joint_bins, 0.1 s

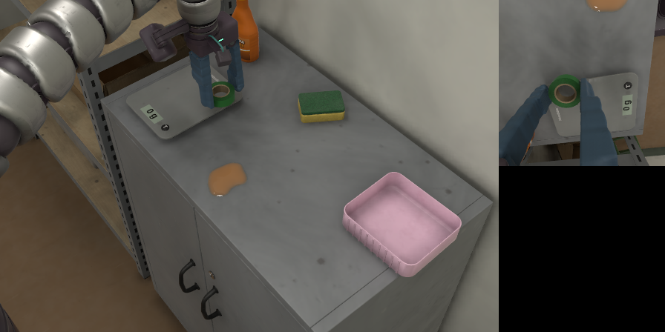R joints -8 26 -8 4 3 28 -68, 696 227 62, 0 0 -100, -100 -1 0, 60. Torso joints 280. Camera 184 -616 969, 38 53 -75, 79 -61 -3

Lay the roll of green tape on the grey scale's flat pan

122 128 127 127 127 128 122 114 129
